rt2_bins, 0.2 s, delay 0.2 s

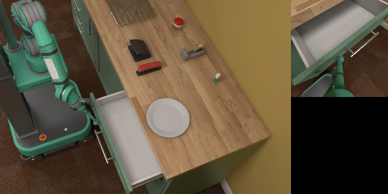R 235 -444 791, 40 -28 -87, -51 -86 4, 40. Camera 9 -1203 2485, 28 42 -87, 91 -40 10

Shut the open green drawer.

0 164 129 127 127 122 141 0
